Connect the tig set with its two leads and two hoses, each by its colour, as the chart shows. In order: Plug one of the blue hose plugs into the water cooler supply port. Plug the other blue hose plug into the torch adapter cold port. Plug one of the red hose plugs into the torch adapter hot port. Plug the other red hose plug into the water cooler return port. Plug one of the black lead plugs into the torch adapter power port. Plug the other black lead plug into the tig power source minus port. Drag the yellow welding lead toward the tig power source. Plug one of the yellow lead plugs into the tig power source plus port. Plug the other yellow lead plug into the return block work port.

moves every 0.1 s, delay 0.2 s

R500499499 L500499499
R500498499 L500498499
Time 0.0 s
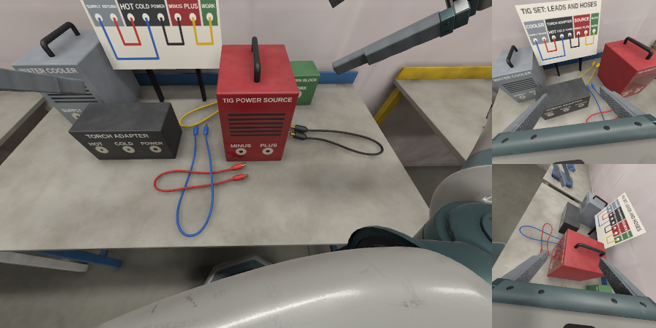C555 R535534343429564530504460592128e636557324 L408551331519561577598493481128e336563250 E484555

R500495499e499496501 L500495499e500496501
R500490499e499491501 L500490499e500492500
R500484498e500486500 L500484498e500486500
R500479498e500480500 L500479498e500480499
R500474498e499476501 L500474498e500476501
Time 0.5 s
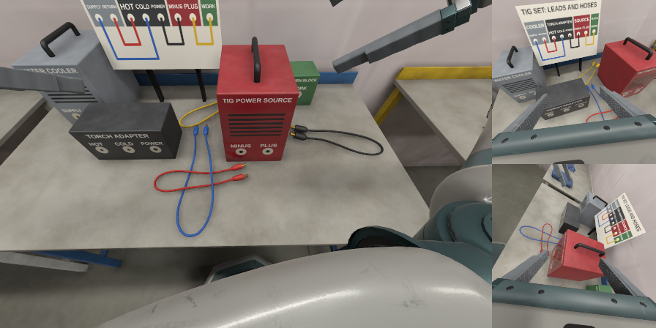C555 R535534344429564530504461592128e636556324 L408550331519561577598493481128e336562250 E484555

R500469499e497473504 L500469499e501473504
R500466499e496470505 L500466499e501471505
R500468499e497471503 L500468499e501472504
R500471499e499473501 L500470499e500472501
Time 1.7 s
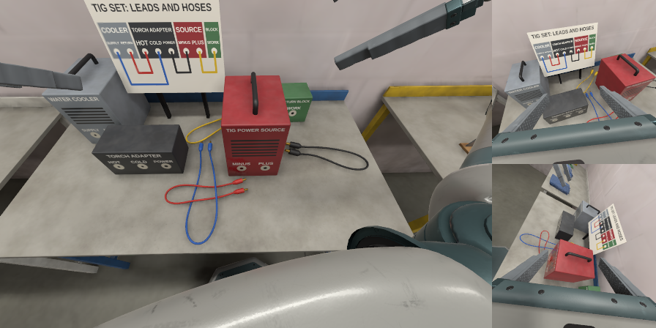C555 R535532343429564530504460592128e635554325 L408549331519561577598493481128e336561251 E484555

R500476499e499477501 L500476499e500478501
R500479499e500481500 L500479499e500481500
R500477499e499479500 L500477499e500479500
R500474499e500475500 L501474499e500475500
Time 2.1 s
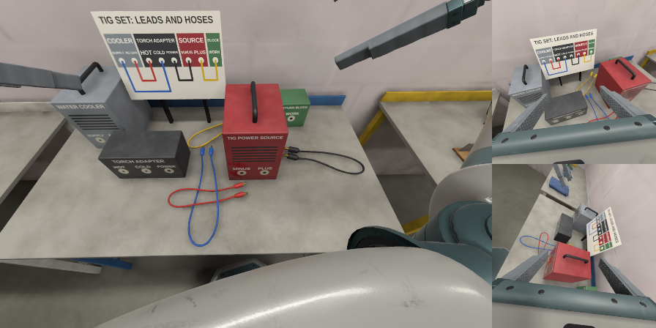C555 R535532343429564530504460592128e635554325 L408548331519561577598493481128e336561251 E484555

R500471498e499473501 L501471498e500473501
R500471498e499473501 L500471498e501472502
R500473498e499474501 L500472498e500475501
R500473499e499475501 L500473499e500475501
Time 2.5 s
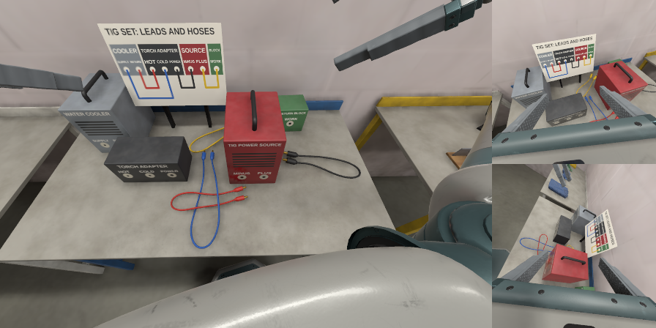C555 R535532343429564530504460592128e635555325 L408549331519561577598493481128e336561251 E484555

R500475499e500477500 L500475499e500477500
R501473499e499475501 L500473499e500475501
R501475498e499477501 L500475498e501476501
R500475498e499477501 L500475498e500477501
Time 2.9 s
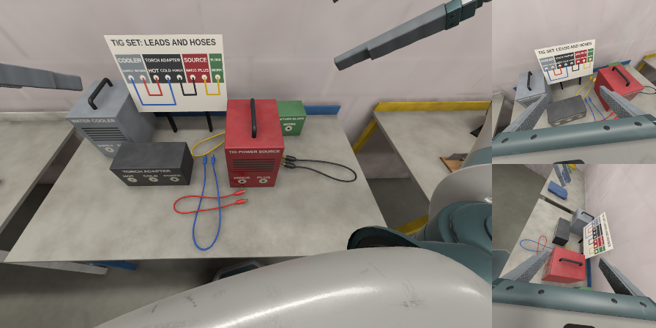C555 R535532343429564530504460592128e635555325 L408549331519561577598493481128e336561251 E484555

R500477498e499479501 L500477498e500479500
R500476499e499477501 L500476499e500478500
R500475499e500477500 L500476499e500477500
R500477499e500478500 L500477499e500478500
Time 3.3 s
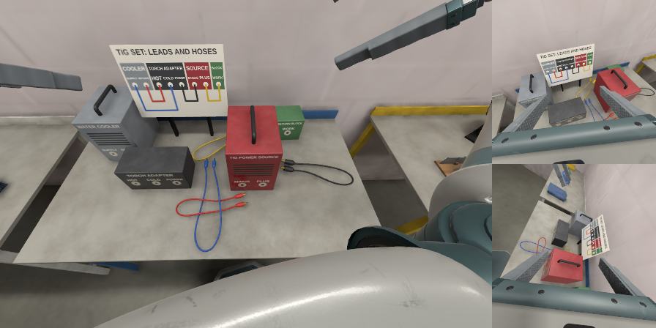C555 R535532343429564530504460592128e635555325 L408549331519561577598493481128e336561251 E484555

R500481498e501481498 L500481498e500481499
R500486498e502486498 L500486498e500486498
Le500491497
hold
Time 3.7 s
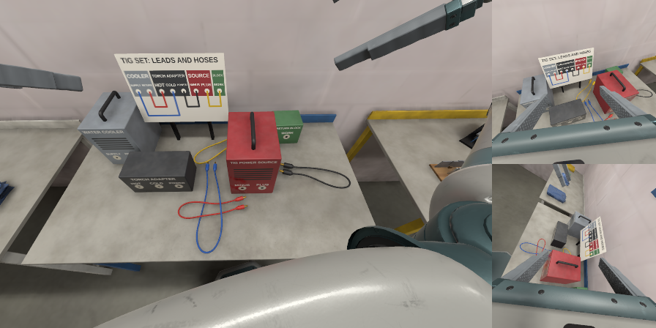C555 R535533343429564530504460592128e636555324 L408549331519561577598493481128e336562250 E484555

hold
hold
L501498499
hold
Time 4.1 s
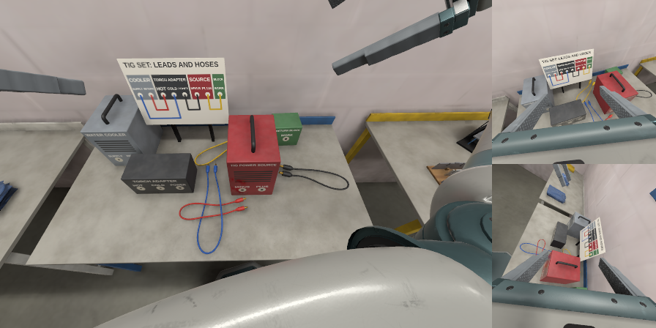C555 R535534343429564530504460592128e636557323 L408551331519561577598493481128e336563250 E484555

hold
L491513494496497500460
L481528489492494500460
L470542484488491499460
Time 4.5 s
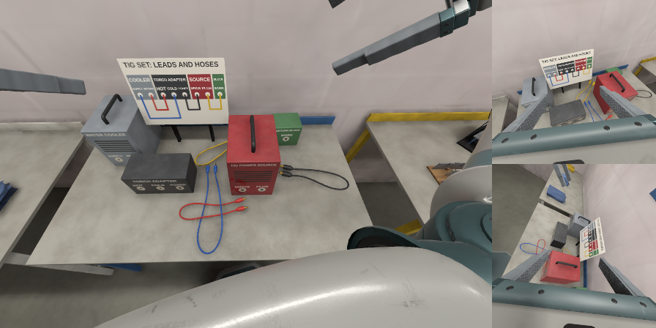C555 R535534343429564530504460592128e636557323 L408552331519561577598493482108e336563249 E484555

L465549481487490499460
L462553479486489498475
L462554478485488498500
L463554478485488498500
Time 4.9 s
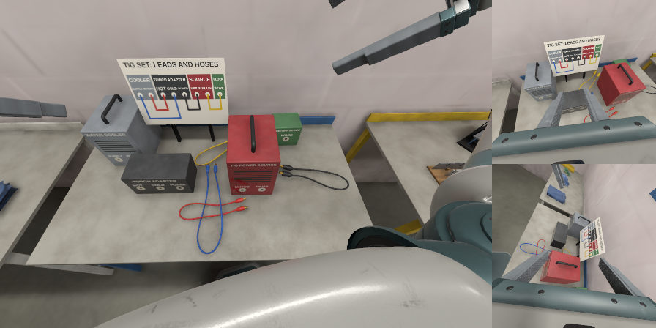C555 R535534343429564530504460592128e637557323 L397567326512571569599490494043e333566236 E484555

L464554479484489497500
L464555479485489497500
L463554479485489496500
L464554478485489496500
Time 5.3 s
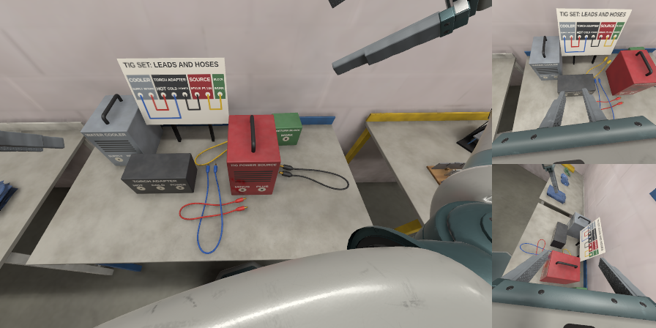C555 R535534343429564530504460592128e636557323 L385585320506582557599486509043e332564220 E484555

L465552479486489495500
L469547481488490495500
L473540483490492496500
L482525488493495497500
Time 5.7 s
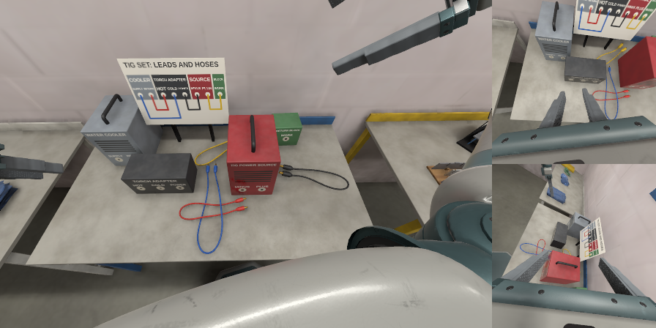C555 R535534343429564530504460592128e637557324 L373603313505590544596483523043e333560209 E484555

L491513493
hold
hold
hold
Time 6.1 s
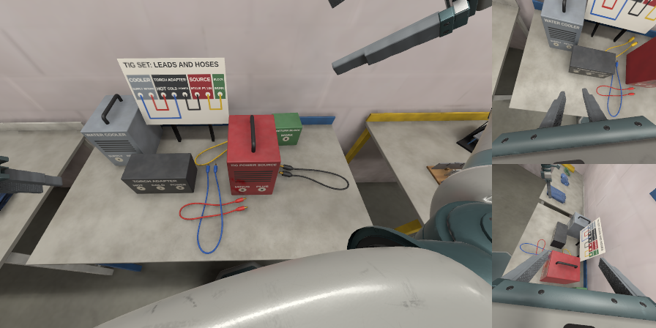C555 R535534344429564530504460592128e637557324 L369610311506592538594482528043e333558207 E484555

hold
hold
L501498498
hold
L501498498
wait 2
B500502499
B501507498
